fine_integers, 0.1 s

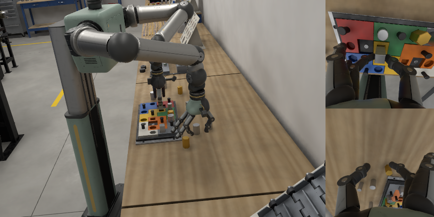R 540 -295 118, 0 0 -100, -89 -46 0, 44, tips 0 -32 145, 23 100 132, 0 30 146, -23 102 129. L 294 72 82, -1 0 -100, 25 -97 0, 18, tips 0 19 144, 23 -81 144, 0 -16 147, -23 -78 145. Base. Camera 694 -1444 772, -23 88 -42, 97 21 -9
53968,-29468,11784,-26806,16358,84,4425,0,-3207,14459,2303,10002,13151,0,2987,14631,-2303,10235,12922,29401,7165,8200,31161,3930,-135,1751,0,1899,14431,2303,-8081,14417,0,-1623,14653,-2303,-7782,14473,0,0,0

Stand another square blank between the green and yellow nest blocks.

53974,-29461,11783,-26818,16365,70,4467,0,-3217,14456,2303,10271,12887,0,3013,14632,-2303,10221,12940,29563,7065,8094,31299,3948,-150,305,0,231,13694,2303,-8057,14430,0,1124,13293,-2303,-7800,14453,-9,-7,-1
